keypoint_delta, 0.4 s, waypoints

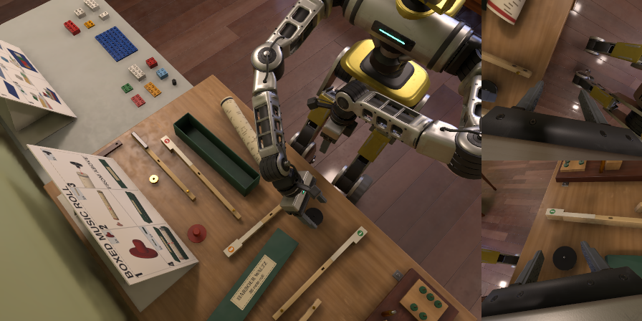R 244 962 338, 64 71 -30, -43 1 -90, 72. L 294 921 546, 0 100 0, 59 0 81, 68. Base. Camera 1805, 3 89 46, 100 -3 0

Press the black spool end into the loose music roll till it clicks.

R500506503500500496498498497 L500500500500500500500500500
